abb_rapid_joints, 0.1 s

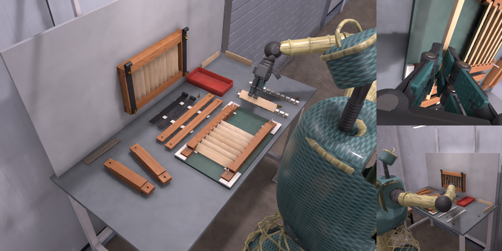R joints 140 80 38 126 -55 -63 31, 534 -300 115, -3 57 -82, -4 82 57, 5. Torso joints 596. Base. Camera -73 884 1127, 48 -54 -69, -75 -66 0
MoveAbsJ [140.2,79.6,38.4,126.5,-54.8,-63.3,31.0], vmax, fine, tool0;
g_MoveTo 5.3;
Set_torso [595.9];
Set_base [0.0,0.0,0.0];

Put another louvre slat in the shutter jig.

MoveAbsJ [136.7,75.4,39.0,128.2,-49.5,-54.2,29.6], vmax, fine, tool0;
g_MoveTo 0.0;
Set_base [-0.1,0.0,0.0];
